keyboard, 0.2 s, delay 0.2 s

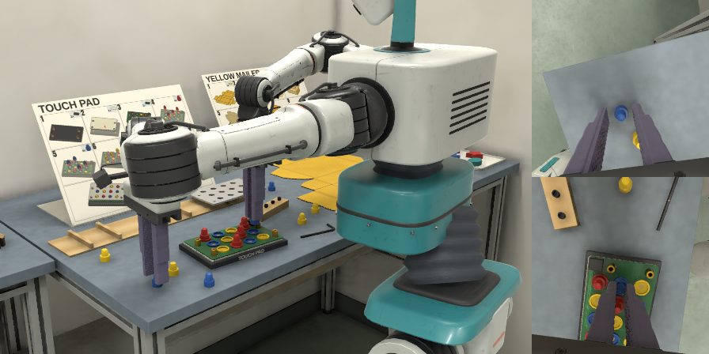R -25 466 1214, 0 100 0, 61 0 -79, 12. L -201 506 1011, 0 100 0, -62 0 79, 34. Base. Camera 1354, 0 30 95, 100 0 0

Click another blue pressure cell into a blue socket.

R> f1 x12
